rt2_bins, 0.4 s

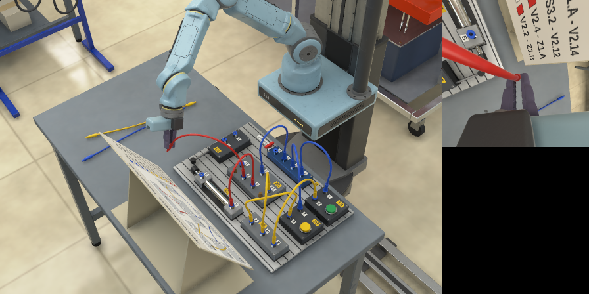R 684 98 139, 37 28 -89, 93 -11 35, 8. Base. Camera 1201 1160 1398, -37 -56 -74, -80 60 -5

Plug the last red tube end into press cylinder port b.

0 119 154 125 169 151 128 255 128 128 128
